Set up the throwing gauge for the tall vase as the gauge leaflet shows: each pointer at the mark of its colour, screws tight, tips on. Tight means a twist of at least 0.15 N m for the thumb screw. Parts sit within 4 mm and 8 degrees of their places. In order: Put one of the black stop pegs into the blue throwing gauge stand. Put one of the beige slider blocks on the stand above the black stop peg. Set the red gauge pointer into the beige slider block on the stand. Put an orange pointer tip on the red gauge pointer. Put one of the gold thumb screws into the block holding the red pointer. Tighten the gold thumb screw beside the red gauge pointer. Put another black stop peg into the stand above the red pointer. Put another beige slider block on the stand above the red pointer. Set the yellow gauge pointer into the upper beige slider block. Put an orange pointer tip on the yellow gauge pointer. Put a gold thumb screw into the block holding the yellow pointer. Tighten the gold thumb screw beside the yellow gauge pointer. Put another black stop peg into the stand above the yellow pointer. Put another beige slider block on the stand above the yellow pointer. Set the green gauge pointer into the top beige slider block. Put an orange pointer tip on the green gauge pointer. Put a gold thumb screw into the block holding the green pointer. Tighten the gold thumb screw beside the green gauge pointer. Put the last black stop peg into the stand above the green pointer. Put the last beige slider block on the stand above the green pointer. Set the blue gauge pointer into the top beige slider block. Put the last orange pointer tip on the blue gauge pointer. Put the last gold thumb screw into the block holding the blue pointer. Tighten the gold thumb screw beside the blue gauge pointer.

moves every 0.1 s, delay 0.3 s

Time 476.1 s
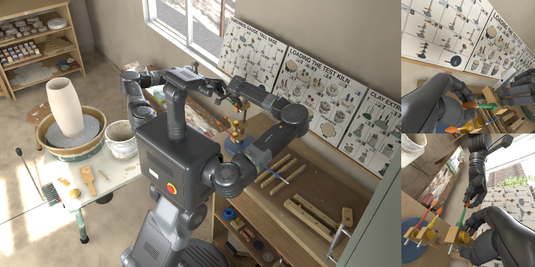C543 R546749580541589521452501588025t515528624i524569625m507567625r490543556l478542551e586700489 L532756605548534419414500449008t515465624i523442625m506441625r490457556l478458551e419731596

R503498498501459501500i500498499e505547507
R504499498500457501500t500499500m500501500r500499501l500499501
R503499498500455501500i500499500r500499502l500500503
R502498499500451500500t500499500r501497503l500500503
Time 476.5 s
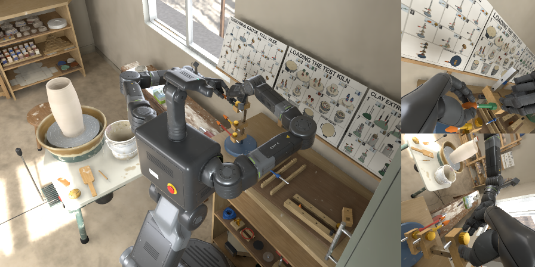C543 R546748581522589539412501548027t515527624i524570625m507567625r490543556l478542551e592710483 L531756605548534419414500449008t515465625i523442625m506441625r490457556l478458551e419731596

R501499499500456500500t500503501i499498501m500495500r500498509l501498507
R500499499500471501500i499496500r500499508
R500499498500486500500t500504500i500495500m500495500
R501498498t500505500i500495500m499500500
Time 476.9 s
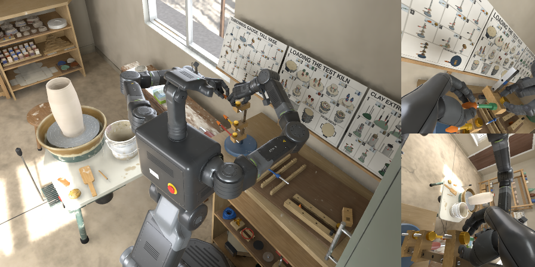C543 R547749581498589545400501493027t515526624i524569625m507568625r490541558l478541554e588723491 L531756605548534419414500449008t515465625i524443625m506441625r490457556l478458551e419731596

Rt500501500i500496500
R500499498500504500500t500503499i500499499m500498499e502497499
R499499498500512500500t500507498i499497499m500495499r500500499l500500499e510498489
R499499498500526500500t500509498i499497499m500495499r500500497l501500497
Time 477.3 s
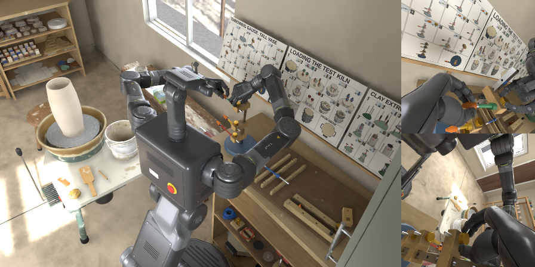C543 R546748581485589543406500466021t515529625i524564626m506565626r490540566l478539559e582723498 L531756605548534419414500449008t515465625i524443625m506441625r490457556l478458551e419731596

R498499498500537500500t501509497i499496499
R498498497501542500500t501509498i499495499m500495498r500500497l501501497
R497498498501542500500t501510497i499494498m500494497r500500497e515479477 Lt501490497
R497499499501541500500l500500498 Lt501489497
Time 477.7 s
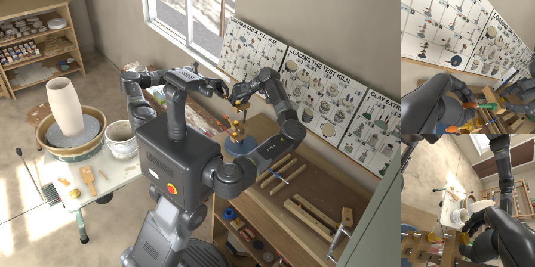C543 R546749581496589544400500490019t515530625i524564625m506564626r490540564l479539557e586722494 L531756605548534419414500449008t515465625i524443625m506441625r490457556l478458551e419731596

R497499499501541500500r500500497l500500498 Lt501490497m500506498
R498499499501540500500t501511497l500500498
R498498500501540500500r500501497l500501498
R498498500500541500500e480469515 Lt500491497
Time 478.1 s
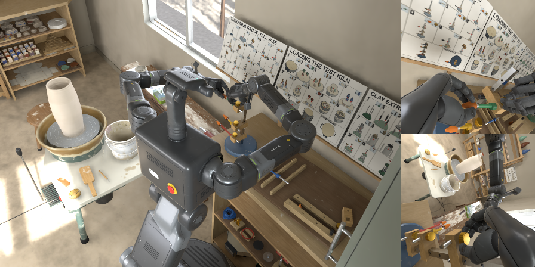C543 R546749581519589541409501541018t515530624i524564625m506563625r490540561l479540555e593715484 L531756605548534419414500449008t515464625i524443625m506441625r490457556l478458551e419731596

R499498501500543500500
R499498501501543499500r500501499l500501498
R499498501501541499500
R500498500501530499500e473488521
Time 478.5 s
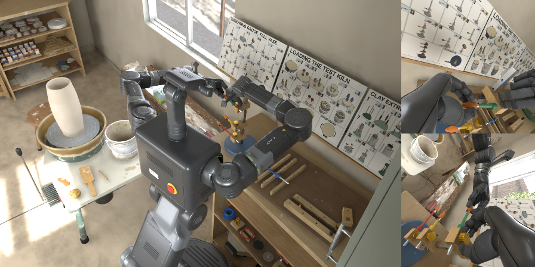C543 R546749581539589521451501587018t515531624i524564625m506564625r490541558l478541552e588702486 L531756605548534419414500449008t515464625i524442625m506441626r490457556l478458551e419731596

R500498499500516499500t501508498i499496499m500495499r500501499
R501498498500503499500t500503500i500499500m500498500r499500500
R501499497500493500500t500499500i500501500m500501500r500499500l500500501
R501499496500476500500t500499500i500501500
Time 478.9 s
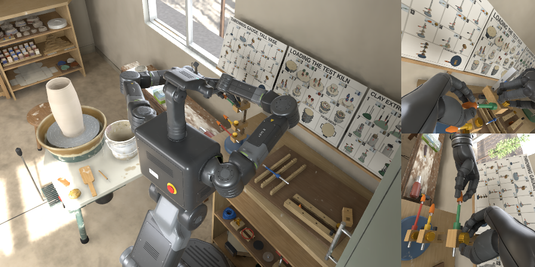C543 R545749581545589501498500600018t515530624i524564625m506563625r490542557l478542551e578696496 L531756605548534419414500449008t515464625i524442625m506441626r490457556l478458551e419731596

R502499495500460500500t500498500i500502500m500502500
R502499494500454500500t500498500i500502500m500502500e531517473
R502499495500456500500t500497500i500502500m500503500e523513477
R501499497500459501500i500501499m500502499e517518485
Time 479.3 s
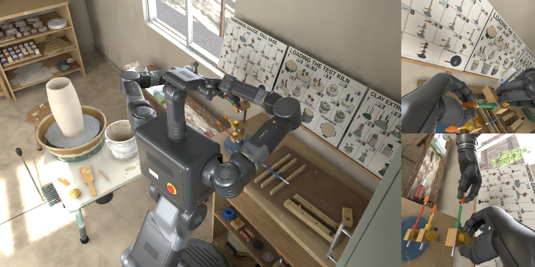C543 R546749581545589510478500597022t515529625i524566625m506565625r490541557l478542551e580697494 L531756605548534419414500449008t515464625i524442625m506441626r490457556l478458551e419731596

R502499497500460501500 Lt501489497m500507497
R503498498501460501500t500499500r500500501l500499501e510543501 Lt500490497m500506497
R503499498501458501500i500499501r500500502l501498503
R504500498500456501500t500499500i500500501m500500501r500501505l500499502
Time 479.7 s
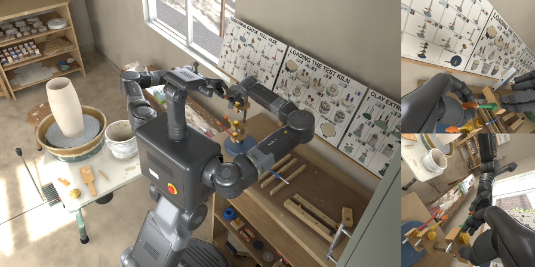C543 R546749580531589533426501568027t515526625i524569625m506568625r490541557l478542552e590703484 L531756605548534419414500449008t515465625i524442625m506441626r490457556l478458551e419731596

R503499499500454500500r500499504l501499506
R502499499500451500500t500501500i500499500r500499507
R501499499500459500500t500506500i500495500m500495500l501499505
R500498499500476500500i500495500m500494500l500500502
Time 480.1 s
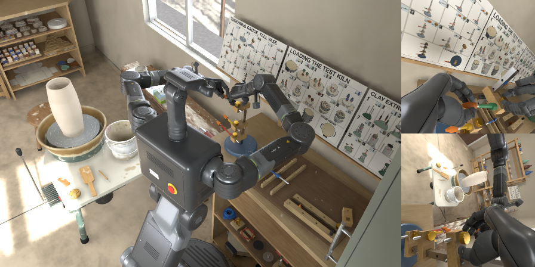C543 R547749581506589545401500514028t515525625i524569625m506568625r490541560l478540554e592719486 L531756605548534419414500449008t515464625i524442625m506441626r490457556l478458551e419731596

R500499498500490500500t500505500i500495500m500494500
Rt500501500i500499500m500499500
R501499498500501499500t500505498i499497499m500498498r500500499l500500499
R500499498499505499500t501510497i499496499m500496498r500500497l500500497
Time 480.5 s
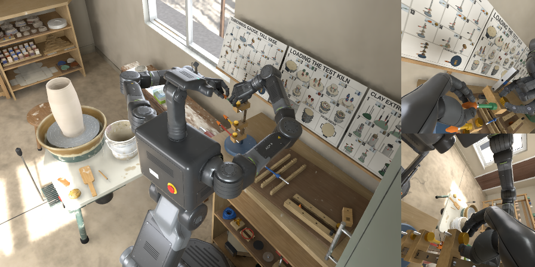C543 R546748581485589543406500467021t515529625i524565626m507564626r490540566l479539560e583723497 L531756605548534419414500449008t515464625i524442625m506441626r490457556l478458551e419731596

R499499498500516500500l501500497e512498489
R498499498500530500500r500500497
R498499497500539500500i499495499r500500497l501501498
R498498497501542500500t501509497i499494498m499495498r500500497l501500498
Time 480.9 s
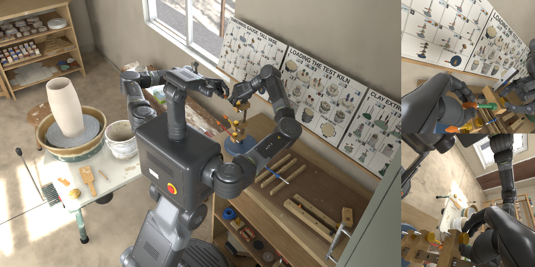C543 R546749581487589543404500471019t515530624i524564626m507564625r490540564l478539558e583723497 L531756605548534419414500449008t515464625i524442625m506441626r490457556l478458551e419731596

R497499498501542500500t501511497m499494498r500500497l500500498e513476479
R497499499501542500500r500500497l500500498
R497498499501541500500i499494498l500500498
R498498499501539500500r500501498l500501498
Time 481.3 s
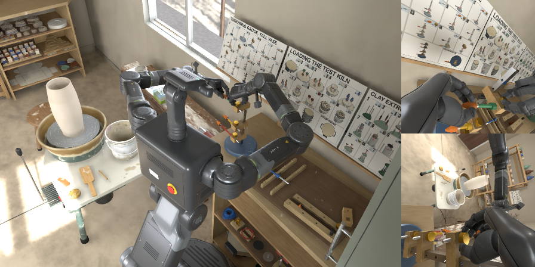C543 R546749581508589544401501517019t515530624i524564626m506564625r491540561l479540555e591720487 L531756605548534419414500449008t515464625i524442625m506441626r490457556l478458551e419731596

R498499500500540500500
R498499500500542500500
R499498501501543500500r499501499l500501499
R499498501501543499500e467478527
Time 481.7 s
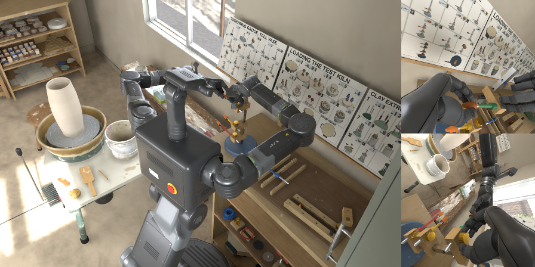C543 R546749581533589531431500573018t515531624i524565625m506563625r491540558l479540552e592707484 L531756605548534419414500449008t515464625i524442625m506441626r490457556l478458551e419731596

R499498501500538499500
R500498500500526499500r500501499
R500498499500512499500
R501499498500504499500
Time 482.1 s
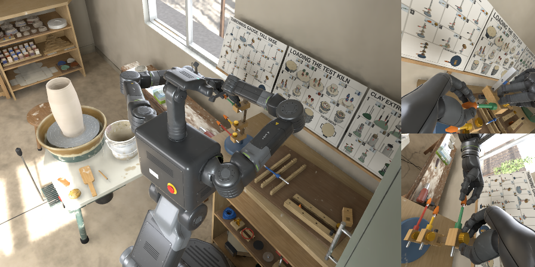C543 R546749581544589508483500599018t515531624i524565625m506563625r490541557l478541551e582698492 L531756605548534419414500449008t515464625i524442625m506441626r490457556l478458551e419731596

hold
hold
R500499497500497500500t500506498i500496499m500497499r500501500
R500499497500492500500t500501500i500499500m500499500r500501500
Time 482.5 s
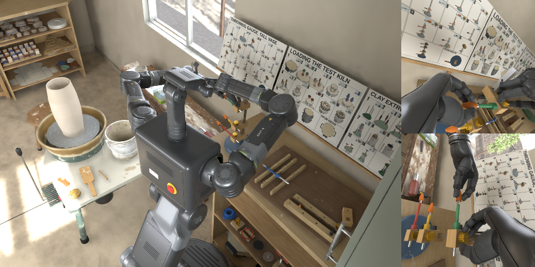C543 R546749581546589500500500600018t515531624i524564625m506563625r490542556l478542551e576695497 L531756605548534419414500449008t515464625i524442625m506441626r490457556l478458551e419731596

R501499496500476500500t500499500i500501500m500501500r500499500
R502499495500460500500t500499500i500502500m500502500r500499500
R502499494500455501500t500498500i500502500m500502500e532518472
R502499495500456501500t500497500i500502500m500503500e524513476
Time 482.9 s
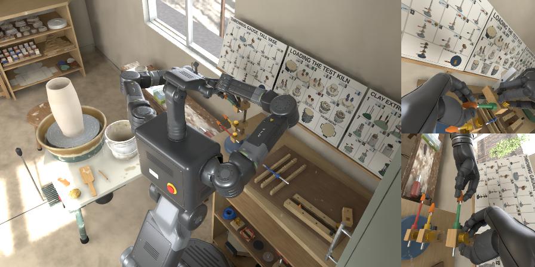C543 R545749581546589503492500600020t516530624i524565625m506564626r490542556l478542551e577695496 L531756605548534419414500449008t515464625i524442625m506441626r490457556l478458551e419731596

R502498497500458501500i500502500m500503500e518517483
R502498498501460501500 Lt501489497m500507497
R503498498501460501500e510543501 Lt501491497m500506497
R504499498500459500500i499499499
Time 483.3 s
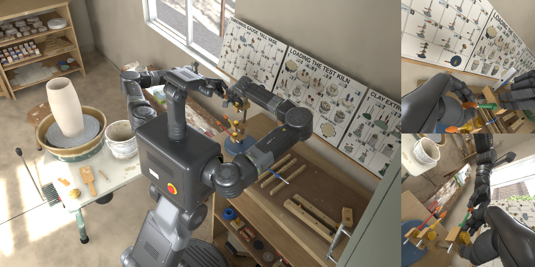C543 R546749580537589525442501581025t515528624i524569626m506567626r490541556l478541551e589701485 L531756605548534419414500449008t515464625i524442625m506441626r490457556l478458551e419731596

R504500498500456500500t500499500i499499500r500499502l500499502
R503499499500453500500i500499500r500499506l500499503 Lm500506498
R503499499500451500500i500501500m501499499l501498507
R501498499500460501500t500504500i500495500m501494500r500500507l501498507
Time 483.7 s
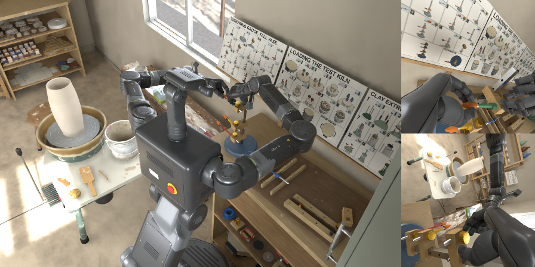C543 R547749581514589543405501530028t515526624i524569625m506569626r490541556l478541551e593715484 L531756605548534419414500449008t515465624i524442625m506441625r490457556l478458551e419731596

R500498498500476501500m500495500
R500499498500490500500t500504500m500495500
R501499498500497499500t500504500i500499500m500499500
R501499498500501499500t500502499i500498499m500498499l500501499
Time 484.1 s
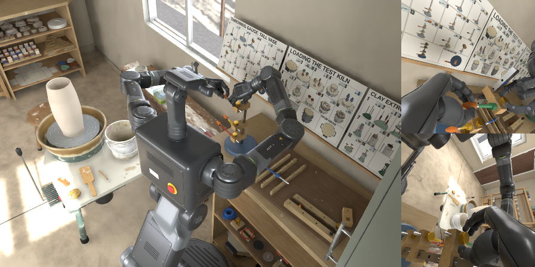C543 R546748581486589544404499471024t515528624i523567625m507565626r490540564l479539559e585723495 L531756605548534419414500449008t515465624i524442625m506441626r490457556l478458551e419731596

R500500498500504499500t500506498i500496499m500496498r500500498l500501498
R499500498500515499500t501510497i499494498m499494497r500500497l501500497
R499499498500530500500l501500497e521498477
R498499497500539500500r500500497
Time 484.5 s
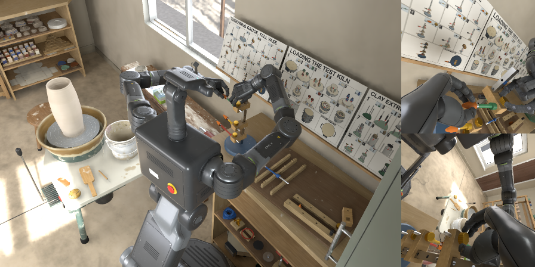C543 R546748581485589543406500467021t515529624i524565625m507564626r490540566l479539560e583722498 L531756605548534419414500449008t515465624i524442625m506441626r490457556l478458551e419731596

R498499497501543500500m500495499r500500497l500500497
R497499498501543500500e513476479
R498499499501542501500r500500497l500500498
R498498499501541501500l500501498
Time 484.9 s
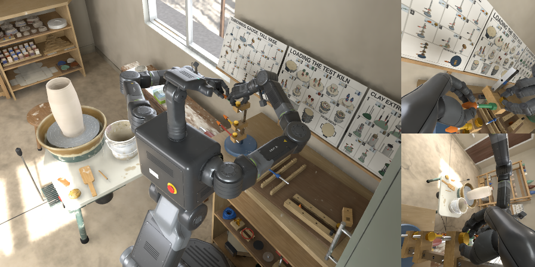C543 R546749581505589545400501509018t515530624i523564625m506563625r491540562l479539556e589722490 L531756605548534419414500449008t515465624i524442625m506441626r490457556l478458551e419731596

R498498499501540500500r499501497l500501498
R498499500500540500500
R498499501500542500500e478470517
R499499501501543500500r500501499l500501499
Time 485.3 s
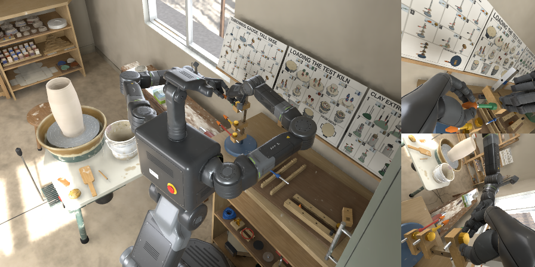C543 R546749581526589537418500557018t514530624i523564625m506563625r491540559l479540553e593711483 L531756605548534419414500449008t515465624i524442625m506441626r490457556l478458551e419731596

R500498501501543499500
R500498501500538499500t504510498m500494498r500501499l500501499
R500498500500525499500
R499498498501513500500e486493509
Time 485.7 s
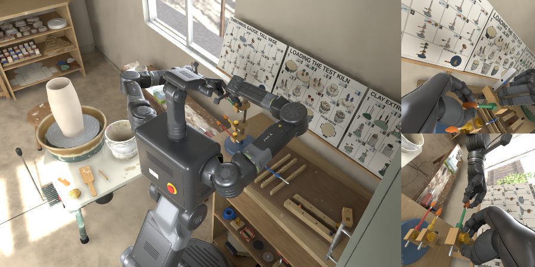C543 R546749581543589514469500595018t513530624i523564625m506563625r490541557l478541552e585699489 L531756605548534419414500449008t515465624i524442625m506441626r490457556l478458551e419731596

R500498497t506510497m500496498r500501499
hold
hold
hold
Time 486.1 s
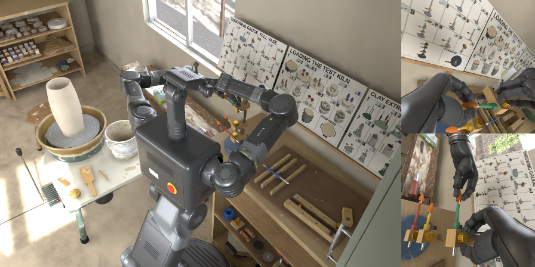C543 R546749581545589500501500600018t513531624i524565625m506562625r490542556l478542551e576695496 L531756605548534419414500449008t515465624i524442625m506441626r490457556l478458551e419731596

R498499498500497500500t504508498m500497499 Lt502489497m500507496
R499499497500492500500t501503499i500497499m500499499 Lt502491498i499502500m500507497
R499499496501478501500t499500500i500501500m500501500
R500499495502463501500t500499500i500501500m500501500
R502499494503456502500t500499500i500502500m500502500
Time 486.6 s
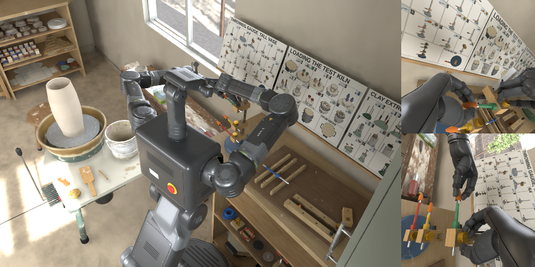C543 R546749581545589500501500600018t515531624i524565625m506562625r490543556l478542551e576695496 L531756605548534419414500449008t515464624i524442625m506441626r490457556l478458551e419731596

R503499494502455503500t501498500i500503500m500502500e529520472
R503499496502458504500t500497500i500503500m500502500e521520479 Lt501489497i499503499
R503498498502462504500t500498500e515529489 Lt501488496i499504498
R503499498502469504500t501504501i500496501m500499500r500497510l501497509 Lt501487495m499508496
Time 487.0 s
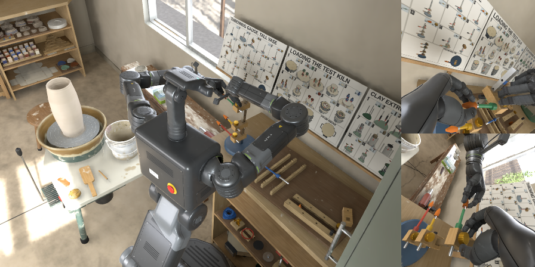C543 R546749581541589518464498593021t514529624i524567625m506564625r490543556l478542551e587700487 L531756605548534419414500449008t515465625i524442626m507441626r490457556l478458551e419731596

R503499498502480504500t501504500i500496500 Lt501489497i499503499m499507497
R502499498501490503500t501505500i500495500r500499508 Lt501491497
Rt500501500i500494500
R500499499500501501500t500505499i500497500m500497499
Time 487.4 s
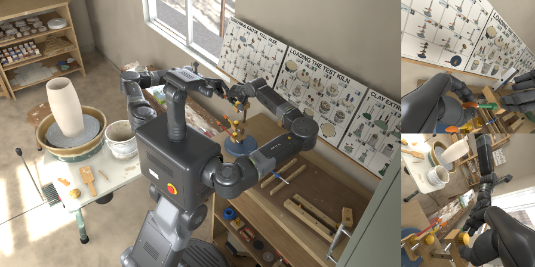C543 R546749580518590540417493555025t514528624i524569625m506566625r490541558l479540553e594711481 L531756605548534419414500449008t515464625i523442625m506441626r490457556l478458551e419731596

R499499499500504500500t502518494i498492497m500491496r500500498l500501498 Li500502499
R499499499500512500500t503530488i498487495m499486494r500500497l501500497
R498499499500523500500t504533485i498485494m499486494r500500497l501500497
R498499499500531500500i498484494m499486494r500500497l501500497e494479503
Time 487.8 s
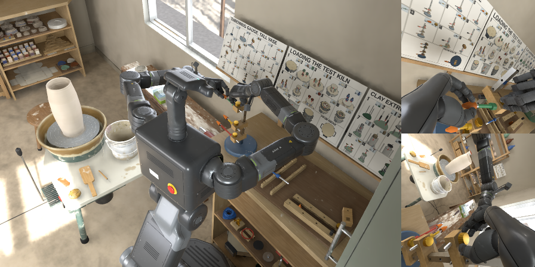C543 R546748581512590542413489548020t515530625i524564626m506565625r490540566l479539560e595715481 L531756605548534419414500449008t515465625i523442625m506441626r490457556l478458551e419731596

R497499499500535500500t506532486r500500497e492494511
R497499500500541500500t507529488i497486496m500488496r500500497l500500498e487512524 Lt501489497i499504499
R498499501500547500500t508527489i497488496m501490496r500500497l500500498 Lt501488496m500508496
R499498501501540500500t509531486i496487495m501488495l500500498
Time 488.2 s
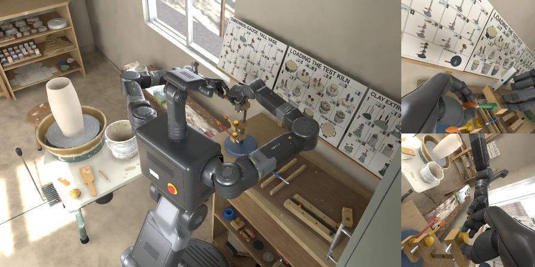C543 R546749581523590536429490570015t513533624i525563625m505562624r490540562l479539556e594708481 L531756605548534419414500449008t515464624i524442625m506441626r490457556l478458551e419731596

R500498500501524499500t509533485i496486495m500487495r500501498l500501498 Lm500509496
R501499498500511499500t510533485
Rt511533485r499501498l500501499 Li499505499
Rr499501499l500501499 Lt500491498i499503499m500508497
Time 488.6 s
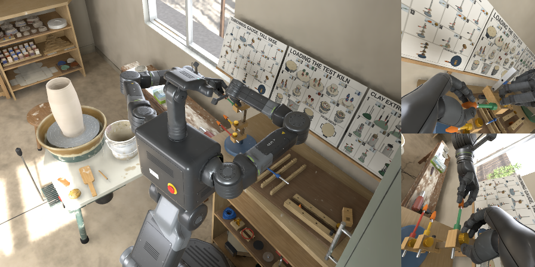C543 R545748581539590519479489597015t511532624i525562625m506562624r490540559l479539554e587709490 L531756605548534419414500449008t515464624i524442625m506440626r490457556l478458551e419731596

Lt500492498m500507497
hold
R501500498499499500500t508523492i498490497m500491497r500501499
R501500497499497500500t502505499i499498500m500498500r500500499
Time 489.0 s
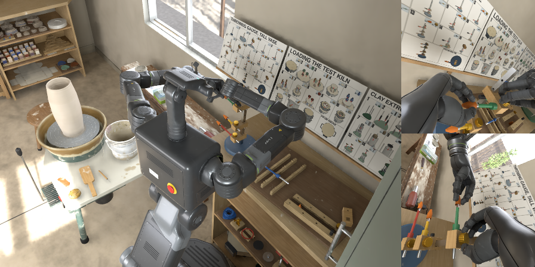C543 R546748581541590515487489599015t511532624i524562625m506562624r490541557l478541552e585708492 L531756605548534419414500449008t515464625i524442625m506441626r490457556l478458551e419731596

R501499497500491500500t500499500i500501500m500501500r500499500
R502499497500479500500t500499500i500501500m500501500
R503500496499467500500t500499500i500502500m500502500
R503500496499461500500t500499500i500502500m500503500
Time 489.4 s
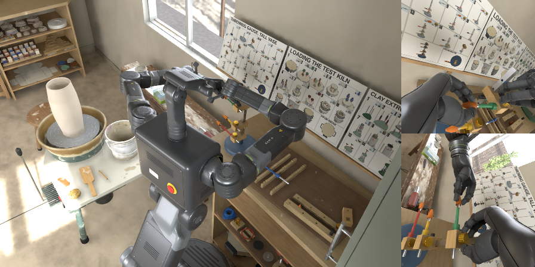C543 R546748581540590516485489598017t511531624i524563625m506563625r490542556l478541552e586709492 L531756605548534419414500449008t515464625i523442625m506441626r490457556l478458551e419731596

R502499497500460500500t501494500i500505500m500506500r500500502l500499502
R502498498501462501500t502495500i499505500m500506500r500499503l501498503 Lt501489497m500507497
R502498498501465501500t504506500i499501500m501498501r500500509l501498508 Lt501488496i499504499m500508496
R502498499501475501500t503507500i499500500m500497501 Lt501487496
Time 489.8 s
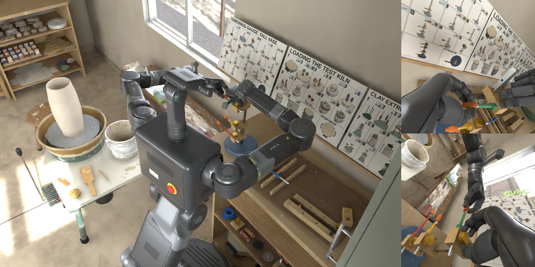C543 R546749580530590531442491581023t511529624i524567625m506566625r490541557l478541552e592713484 L531756605548534419414500449008t515464625i523442625m506441626r490457556l478458551e419731596

R501498499501486501500t502506500i500501500m500496500l500500504 Lt500491497i500502499m500507497
R500498498500494500500t501500500i500501500m500495500 Li500503499
Rm500495500 Lt501489497
R499498498500503500500m500498500 Lt500491497
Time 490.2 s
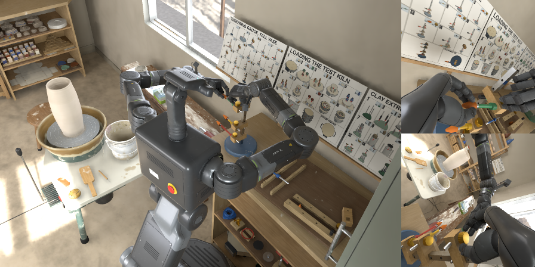C543 R547749581514590541414490551023t514531625i523570625m506567625r490540565l479538559e595720482 L531756605548534419414500449008t515464625i523442625m506441625r490457556l478458551e419731596

R499499499500509500500t501512497i500495499m500497498r500500499l500501499
R499499498500521500500t502519494i499492498m500494497r500500497l501500497
R498499498500531500500t502517495l501500497e497487503 Li499502499
R496498499500537500500t503519493i499494498m499491496r500500497l501501497e492496512 Lt501489497i499503499
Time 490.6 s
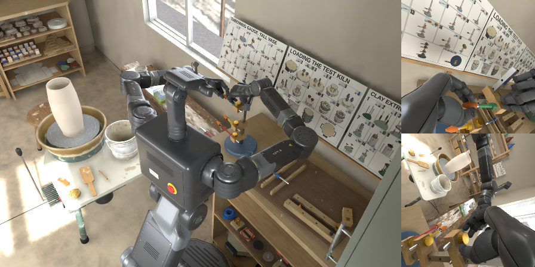C543 R546748581513590541414490551023t515530625i524571625m506563626r490541566l479539560e595721482 L531756605548534419414500449008t515464625i524442625m507441625r490457556l478458551e419731596

R496498500501542500500t505522492i499492498m499490496r500500497l501500497e486494520 Lt501488496
R496497501501546500500t506524490i499490498m500489495l500500498 Lm499508496
R495497500501540500500t508527488i499488497m500490495r500500497l500500498 Lt501488496i499504499
R495496499501525499500t509528487i498486496l500500498
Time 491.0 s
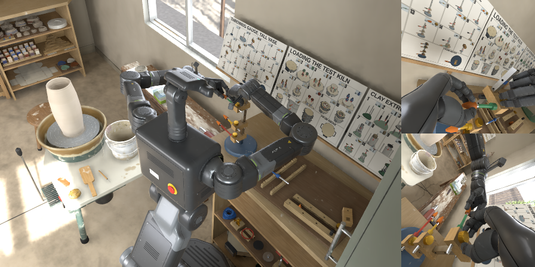C543 R547749581529591531443491582015t512534624i523567624m506562624r490541562l479540556e594717483 L531756605548534419414500449008t515464624i524442625m507441625r490457556l478458551e419731596

R495497498501511499500m500494498r500501497l500501498
Rt511528487i497484495m500493498l500501498
Rr500501498
R494497498500500500500t511527487r500501498l500501499
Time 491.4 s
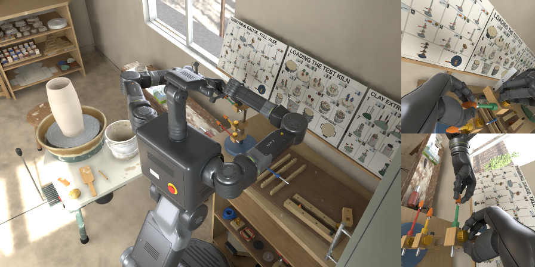C543 R547749581540590516484490598009t510538623i524566624m506557622r490540559l479539554e587713492 L532756605548534419414500449007t515464624i524442625m506441625r490457556l478458551e419731596

R494497498
R494497498500499500500t509521491i498487496m500497499
R494497498500496500500t503507498i499496499m500499500r500500501
R494497497500492500500t500499500i500501500m500501500l500499500
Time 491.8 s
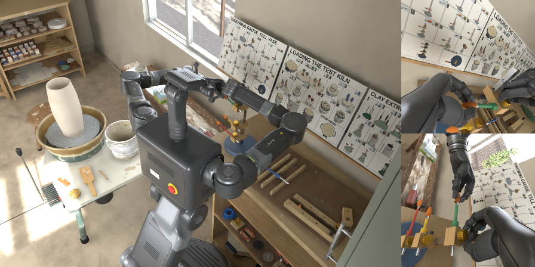C543 R547749581541590514488490599006t511539622i524566624m506554622r490542556l478541551e586713493 L532756605548534419414500449007t515464624i524442625m506441625r490457556l478458551e418731596

R495497496500480501500i500501500m500502500
R496498496500468501500t500500499i500502500m500503500
R498500495500461501500t501500499i500502500m500503500
R499500496500459500500t502495500i500506500m501510502r500499501l501500501
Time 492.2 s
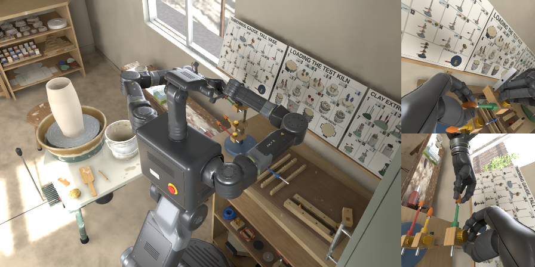C543 R547749581541590516484490598009t510537623i523567625m506554622r490542557l478541551e587713492 L531756605548534419414500449007t515464624i524442625m506441625r490457556l478458551e418731596

R498500497500460501500t504490501i500507501m501514504r500500503l501500503
R497499497500462501500t505499502i500499501m501507506r500499509l501499508
R498500497500472501500t503503501m501502503
R501499499501484501500i500494500m500502501 Lt500492498i499502499m500507498
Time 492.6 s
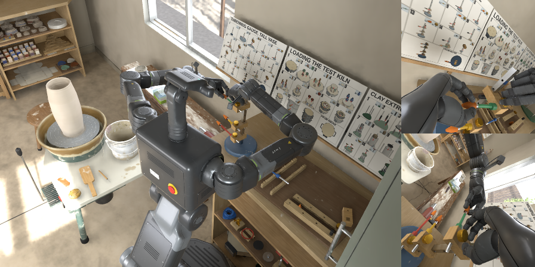C543 R547748581527590535434491575017t511532623i523573625m505556621r490541558l478540552e593718484 L531756605548534419414500449007t515464624i524443625m506441625r490457556l478458551e418731596

Rt501500500i500493500e499501502
R500499499i500494500
R499498499500502500500i500494500 Lt500490497
R499498498500507500500i500493499m500500499 Lt500491497m500506497
